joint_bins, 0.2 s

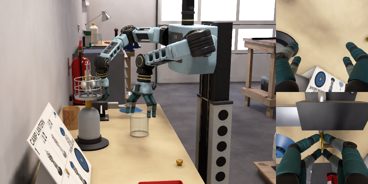R joints 94 58 -119 106 -103 73 -121, 442 -316 100, 0 -19 -98, 99 -15 3, 3, tips 19 -10 131, 19 9 131, -19 5 130, -19 -6 130. L joints 111 68 -127 136 -107 75 -163, 364 249 167, 14 10 -99, -60 80 0, 99, tips 19 58 131, 19 -57 131, -19 -57 132, -19 57 131. Torso joints 724. Base. Camera 783 1776 614, -25 -94 -22, -97 26 0

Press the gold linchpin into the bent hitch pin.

128 128 128 128 128 128 128 0 128 128 128 128 128 128 128 128 128 128 128 128 128 128 128 128 128 128 128 225 128 128 128 128 128 128 128 128 128 128 128 128 128 128 128 128
